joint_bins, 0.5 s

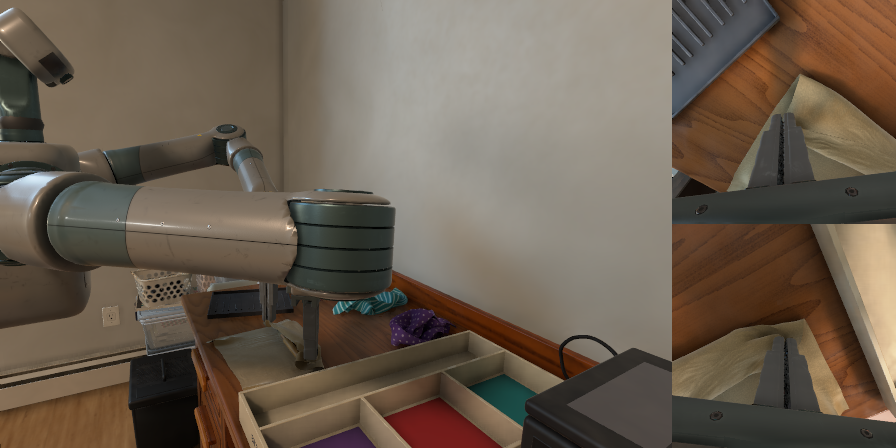R joints 92 53 -99 125 -94 84 -68, 490 -256 38, 0 0 -100, -64 -77 0, 2. L joints 106 6 -114 109 99 -64 138, 484 -55 37, 0 0 -100, 64 -77 0, 2. Torso joints 579. Base. Camera 158 -876 423, 52 84 -18, 85 -52 2

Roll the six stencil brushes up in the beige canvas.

128 128 128 129 128 128 128 9 128 128 128 128 128 128 128 11 128 128 128 128
